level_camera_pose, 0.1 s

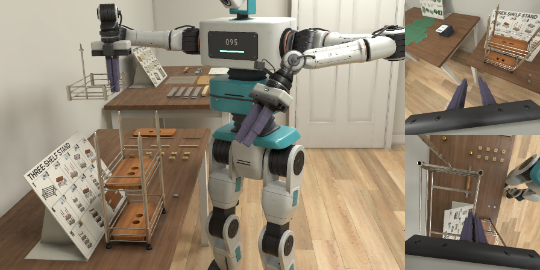R -323 325 1574, 0 100 0, 99 0 -11, 4. L 99 408 1200, -57 77 -30, -47 0 88, 32. Base. Camera 729, -1 31 95, 100 4 0
R419581643500600500599500489004 L525602550443577470453500588032 B500500500

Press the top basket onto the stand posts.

R423578636499600500599501489000 L525602550443577470453500589032
